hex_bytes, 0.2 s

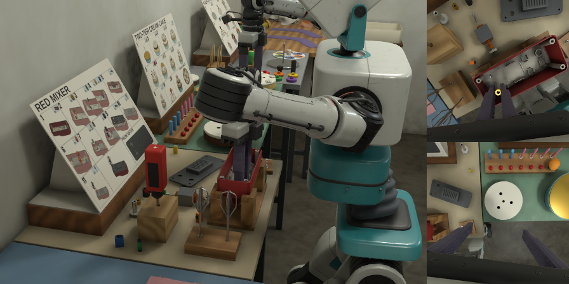R 125 501 1587, 0 100 0, 39 0 92, 128. L 78 617 1140, 0 100 0, 55 0 83, 14. Base. Camera 1549, 1 41 91, 100 -1 0

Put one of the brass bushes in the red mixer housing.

8008008008008008000007FE8038388097FB7F6FFF800800800
